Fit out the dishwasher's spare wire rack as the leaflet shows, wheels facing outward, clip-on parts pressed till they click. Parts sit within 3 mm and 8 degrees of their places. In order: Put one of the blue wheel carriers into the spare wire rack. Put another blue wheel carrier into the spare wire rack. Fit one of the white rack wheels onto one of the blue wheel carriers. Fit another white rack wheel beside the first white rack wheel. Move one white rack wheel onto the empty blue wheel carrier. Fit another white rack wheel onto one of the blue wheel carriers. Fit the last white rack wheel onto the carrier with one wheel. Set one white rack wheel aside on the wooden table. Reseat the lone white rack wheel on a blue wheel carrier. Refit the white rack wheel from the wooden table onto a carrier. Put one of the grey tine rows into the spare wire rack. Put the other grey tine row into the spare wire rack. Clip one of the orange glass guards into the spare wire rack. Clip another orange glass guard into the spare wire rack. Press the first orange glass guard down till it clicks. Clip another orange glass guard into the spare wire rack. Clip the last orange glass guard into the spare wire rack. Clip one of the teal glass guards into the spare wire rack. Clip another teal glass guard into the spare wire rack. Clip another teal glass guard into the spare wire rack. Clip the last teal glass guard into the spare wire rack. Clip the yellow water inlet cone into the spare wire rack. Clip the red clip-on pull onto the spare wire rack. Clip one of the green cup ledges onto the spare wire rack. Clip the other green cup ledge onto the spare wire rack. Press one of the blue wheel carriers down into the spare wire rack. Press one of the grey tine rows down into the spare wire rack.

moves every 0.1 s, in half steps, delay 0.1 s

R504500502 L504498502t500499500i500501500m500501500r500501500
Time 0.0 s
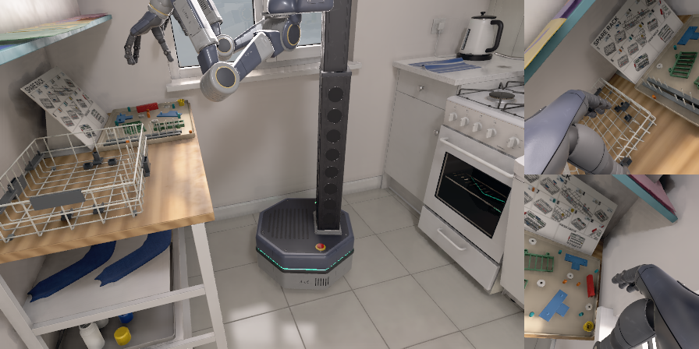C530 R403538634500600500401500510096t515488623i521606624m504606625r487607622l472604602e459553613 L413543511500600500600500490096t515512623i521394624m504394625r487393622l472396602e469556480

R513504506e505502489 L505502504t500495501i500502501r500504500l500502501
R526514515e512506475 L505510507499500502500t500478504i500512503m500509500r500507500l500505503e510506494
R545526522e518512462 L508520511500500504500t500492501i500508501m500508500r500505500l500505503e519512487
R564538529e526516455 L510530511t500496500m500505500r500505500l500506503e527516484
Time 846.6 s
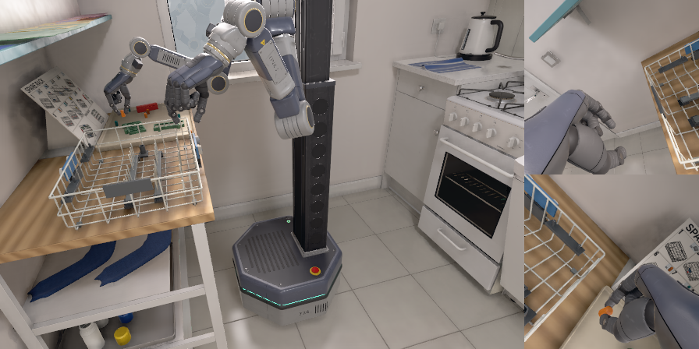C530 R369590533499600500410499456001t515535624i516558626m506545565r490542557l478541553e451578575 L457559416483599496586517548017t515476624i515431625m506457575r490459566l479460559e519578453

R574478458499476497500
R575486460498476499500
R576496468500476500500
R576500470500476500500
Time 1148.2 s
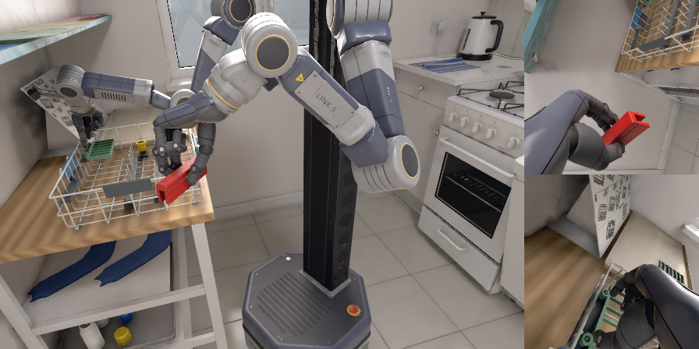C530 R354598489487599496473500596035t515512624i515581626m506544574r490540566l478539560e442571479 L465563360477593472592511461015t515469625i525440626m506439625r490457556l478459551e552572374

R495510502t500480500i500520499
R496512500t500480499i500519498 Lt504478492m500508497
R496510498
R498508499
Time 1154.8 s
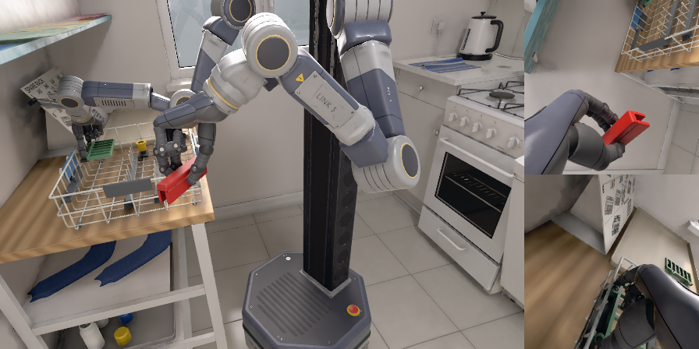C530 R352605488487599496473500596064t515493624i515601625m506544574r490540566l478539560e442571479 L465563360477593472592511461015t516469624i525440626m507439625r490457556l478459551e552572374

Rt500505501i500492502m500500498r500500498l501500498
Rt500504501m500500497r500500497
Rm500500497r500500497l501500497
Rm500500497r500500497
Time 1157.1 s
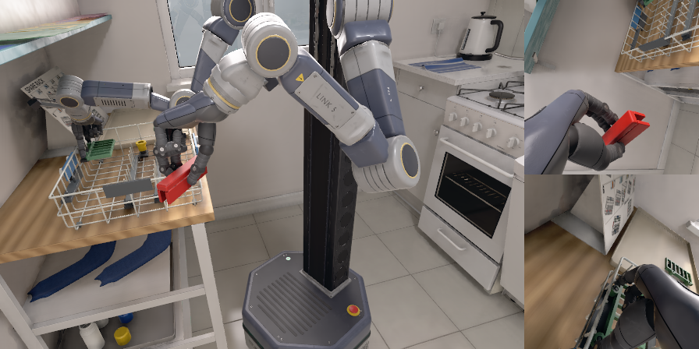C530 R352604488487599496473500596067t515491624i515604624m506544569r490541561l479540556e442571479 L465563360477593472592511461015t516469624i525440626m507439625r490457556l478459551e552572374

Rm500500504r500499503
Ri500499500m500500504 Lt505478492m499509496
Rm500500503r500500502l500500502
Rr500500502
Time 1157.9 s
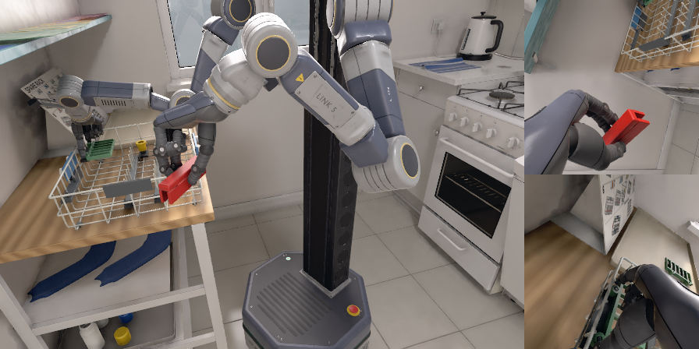C530 R352604488487599496473500596072t515487623i515606623m506543574r490540566l479539559e442571479 L465563360477593472592511461015t517469625i525440626m507439625r490457556l478459551e552572374

R505476503 Lt502478492m499507497
R509466504
R521458508
R535456510
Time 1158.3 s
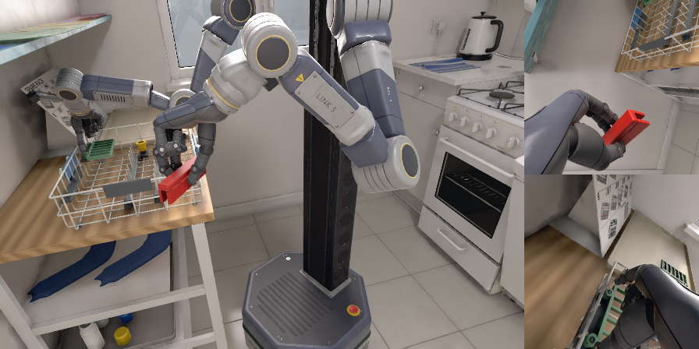C530 R353598489487599496473500596072t515487623i515606623m506543574r490540566l479539560e442571479 L465563360477593472592511461015t517469625i525440626m506439625r490457556l478459551e552572374

R551466514
R557478514
R537490511
R513498504
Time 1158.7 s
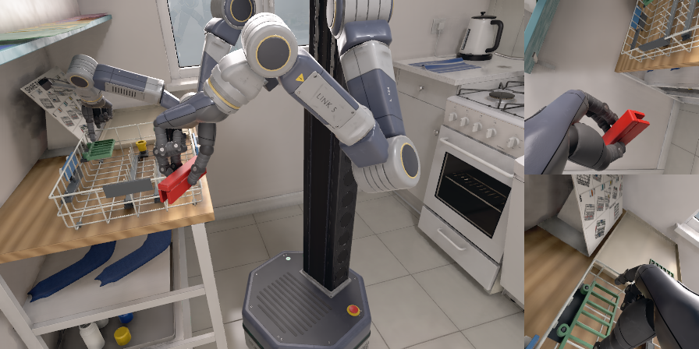C530 R363592491486599496473500596072t515487623i515606623m506543574r490540566l479539560e447575480 L465563360477593472592511461015t517469625i525440626m506439625r490457556l478459551e552572374

hold
hold
hold
hold
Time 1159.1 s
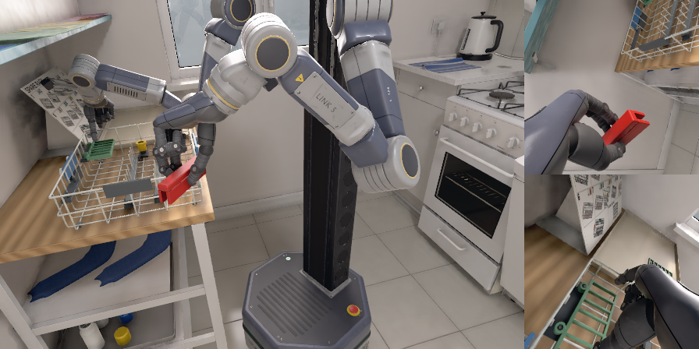C530 R363592491487599496473500596072t515487623i515606623m506543574r490540566l479539560e448575480 L465563360477593472592511461015t517469625i525440626m506439625r490457556l478459551e552572374

hold
hold
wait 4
Lt501478493
hold
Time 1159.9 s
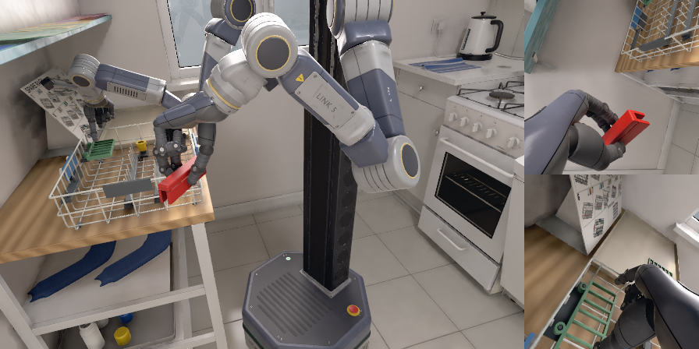C530 R364592491487599496473500596072t515487623i515606623m506543574r490540566l479539560e448575480 L465563360477593472592511461015t517469625i525440626m506439625r490457556l478459551e552572374

hold
hold
hold
Ri501500501m500500506
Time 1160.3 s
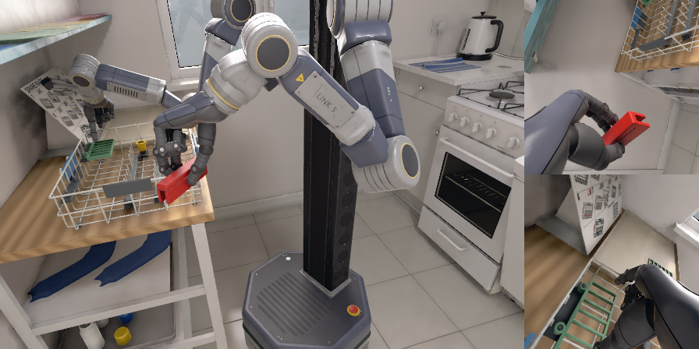C530 R364592491487599496473500596072t515487623i515606623m506543574r490540566l479539560e448575480 L465563360477593472592511461015t515470625i525441626m506439625r490457556l478459551e552572374

Ri504500501m499503523
Ri507500501m499525543
Ri507500501m500557543
Rm501558525
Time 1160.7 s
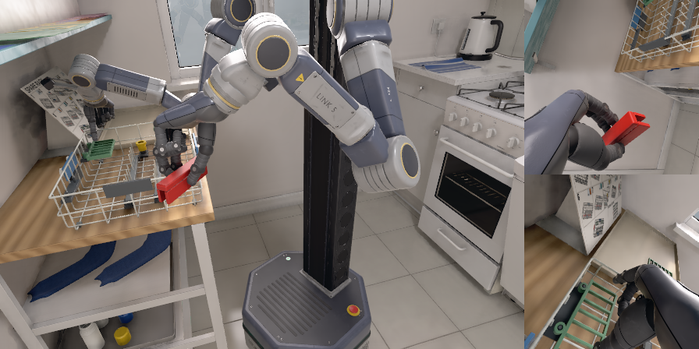C530 R364592491487599496473500596078t515487623i521606624m505556610r490540566l479539560e448575480 L465563360477593472592511461015t515470625i525441626m506439625r490457556l478459551e552572374

Rm501534506 Lt503478492
Rm501514499
hold
R504498506t500501500i500499500m500499500
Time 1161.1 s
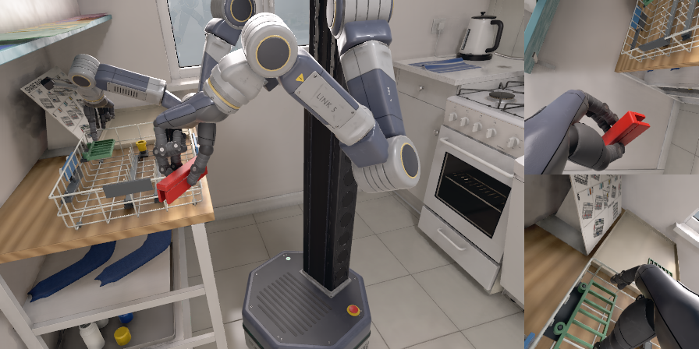C530 R364592491487599496473500596096t515487623i524604625m506605625r490540566l479539560e448575480 L465563360477593472592511461015t515469625i525441626m506439625r490457556l478459551e552572374

R507498523501492498500t500506502i500497501m500495501
R511498545502484496500t500504501i500497500m500496500
R517498570504476495500t500508501i500498500m500495500
R522498588505470494500t500511500i500494499m500491499
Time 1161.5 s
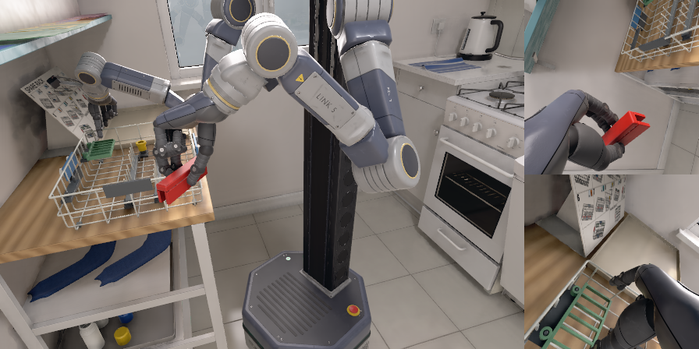C530 R365592498489599496465500594092t515492624i523599627m506601625r490540566l479539560e449577482 L465563360477593472592511461015t515469625i525441626m506439625r490457556l478459551e552572374

R524498594503468493500t499511500i500495499m500489500
R523496591503468493500t499511500m500488500
R520496587505466494500t500506500i500493499m500489500
R520496587505466494500t500509500i500491499m500492500
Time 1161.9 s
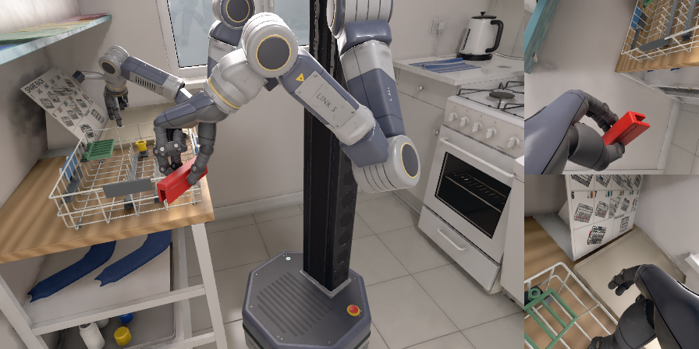C530 R370591518495600497443500582069t515506624i523592626m506588625r490540566l479539560e454581490 L465563360477593472592511461015t515469625i525441626m506439625r490457556l478459551e552572374

R523498586505468494500t500509500i500490500m500495500
R524502583504468495500t500504500i501495500m500495500
R525504577503466499500t500503500i501495500m500496500
R526506570500466500500t501500500i500499500m500499500
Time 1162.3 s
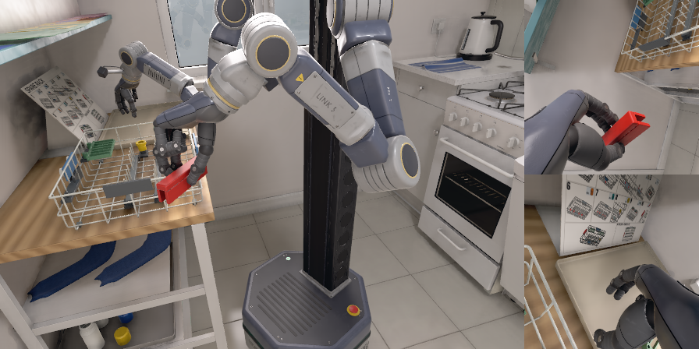C530 R375592536500600500424500566052t515513624i524581626m506580625r490540566l479539560e456582496 L465563360477593472592511461015t515469625i525441626m506439625r490457556l478459551e552572374

R526508566500466500500t500506500i499497500m500498500r500500499l500500499
R525508563500466500500t500502500i500498500m500499500r500500501l501500500
R524508565502466501500t500505500i500496500m500496500r499500500
R523506567502464501500t500499500i500499500m501500500r500500501l500500501 Lt504478492
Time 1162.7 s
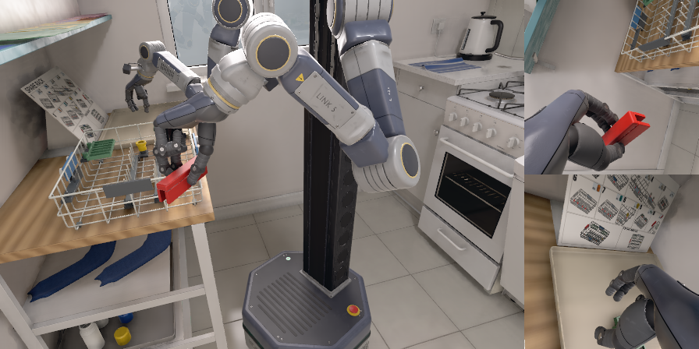C530 R380594550500600500410500544046t515517625i524578625m506578625r490540566l479539559e456582500 L465563360477593472592511461015t515469625i525441626m506439625r490457556l478459551e552572374

R525506568500464500500m500501500
R525506568500466500500
R525506568500466500500
R524510565500466500500
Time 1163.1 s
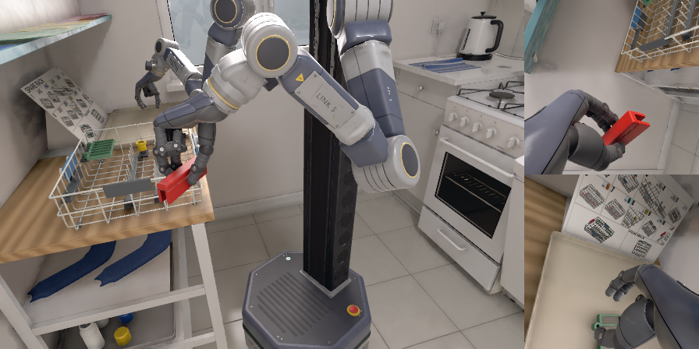C530 R385595565500600500402500519046t515516625i523577625m506578625r490540566l479539560e451580508 L465563360477593472592511461015t516469624i525441626m506439625r490457556l478459551e552572374

R523528558500466500500
R520546552500466500500
R519552549502466501500
R518550546502468501500
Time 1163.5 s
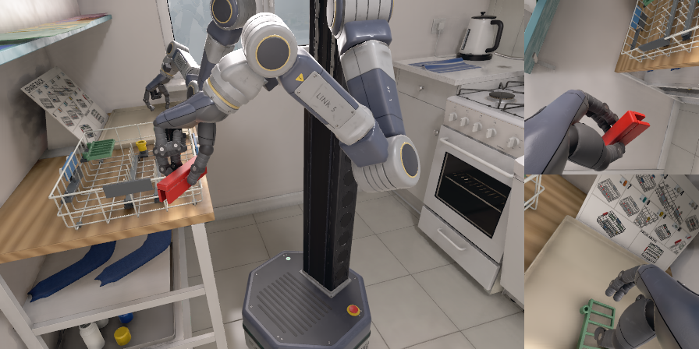C530 R389603577500600499400500493046t515516625i523577625m506578625r490540566l479539560e447576518 L465563360477593472592511461015t516469624i525441626m506439625r490457556l478459551e552572374

R513540537500474500500
R509526527500482500500
R506512512502490501500
R504502502
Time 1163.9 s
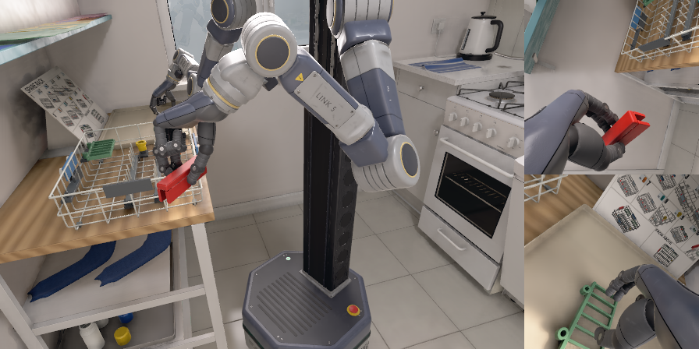C530 R391611585500600499403500476046t515516625i523577625m506578625r490540566l479539560e446572527 L465563361477593472592511461015t516469624i525441626m506439625r490457556l478459551e552572374

hold
hold
hold
R502502501
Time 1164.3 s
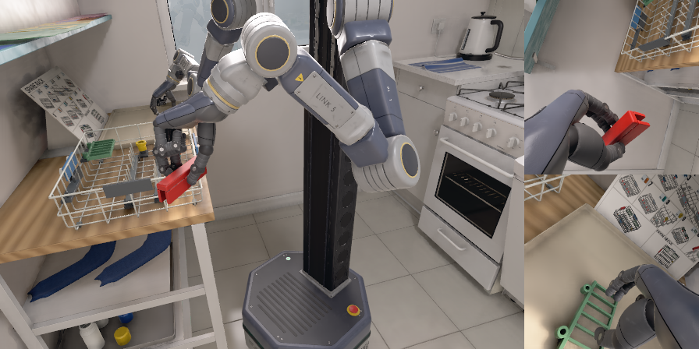C530 R391611584500600500403500475046t515516625i523577625m506578625r490540566l479539560e446572527 L465563360477593472592511461015t516469624i525441626m506439625r490457556l478459551e552572374

R504514502
R506528501
R506534501
R504536500
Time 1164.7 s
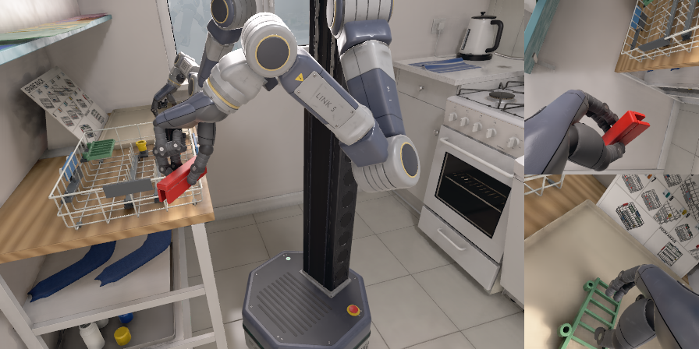C530 R392615585500600500403500475046t515516625i523577625m506578625r490540566l479539560e447573527 L465563360477593472592511461015t516469624i525441626m506439625r490457556l478459551e552572374

R503530499
R503522499
R504510500
hold
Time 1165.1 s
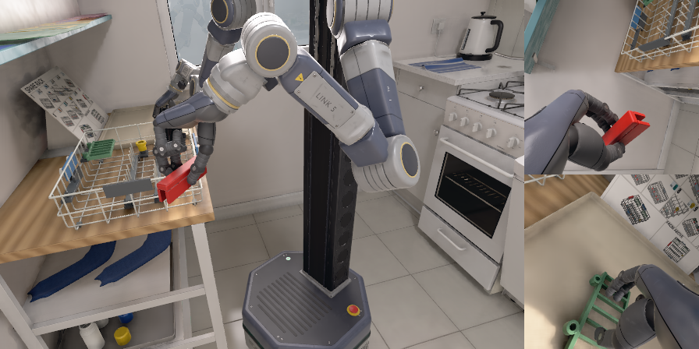C530 R392621585500600500403500475046t515516625i523577625m506578625r490540566l479539560e448573526 L465563360477593472592511461015t516469624i525441626m506439625r490457556l478459551e552572374

hold
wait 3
R500502500
R500506500
R502508501
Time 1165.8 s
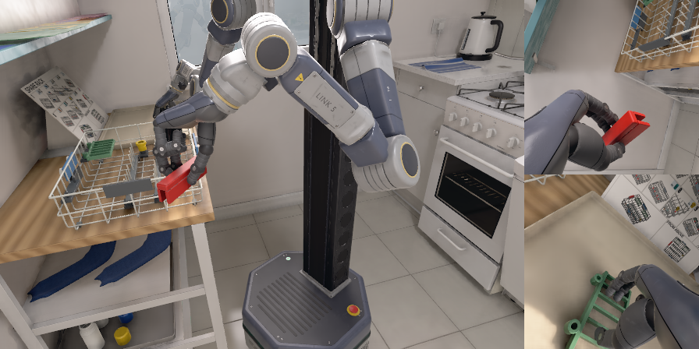C530 R392622584500600500403500475046t515516625i523577625m506578625r490540566l479539560e448574526 L465563360477593472592511461015t516469624i525441626m506439625r490457556l478459551e552572374

R503506499
R503504499
hold
hold
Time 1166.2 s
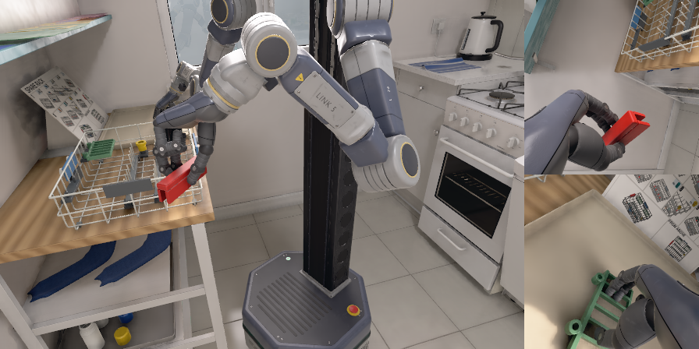C530 R392623584500600500403500475046t515516625i523578625m506577625r490540566l479539560e448574526 L465563360477593472592511461015t516469624i525441626m506439625r490457556l478459551e552572374

R503502499499500502500t500504500i500496500m500496501
R504502500498500504500t500505500i500495500
R504502502t500505500i500499500m500501500
Rt500505499i500498499m500498499r500500499l500500499
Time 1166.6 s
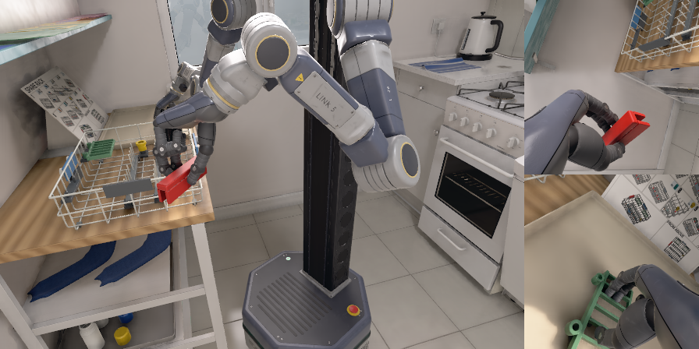C530 R392623584498600500403498475043t515517625i524576626m506576626r490540566l479539560e448574526 L465563360477593472592511461015t516469624i525441626m506439625r490457556l478459551e552572374

Rt501510498i500495499m500496498r500500497l500500497
Rt501514497i499492499m500493498l501500497
Rr500500497
Rt501514498m500493499r500500497l501501497
hold
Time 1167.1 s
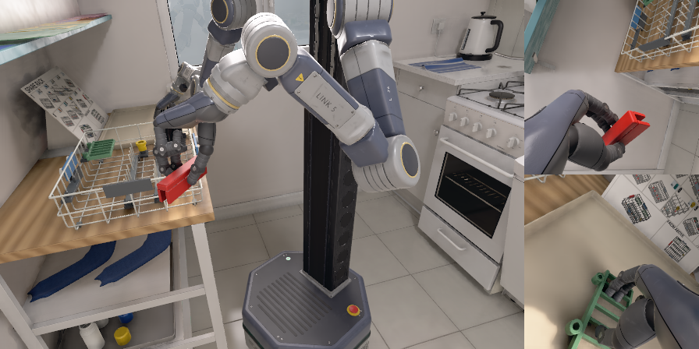C530 R392623585498600499403498475042t515519624i523576625m506576625r491540563l479539557e448574526 L465563360477593472592511461015t516469624i525441626m506439625r490457556l478459551e552572374

R502496501r500500497l500500498
R502492501r500500497l500500498
R502486501
R502482501r499501497l500501498
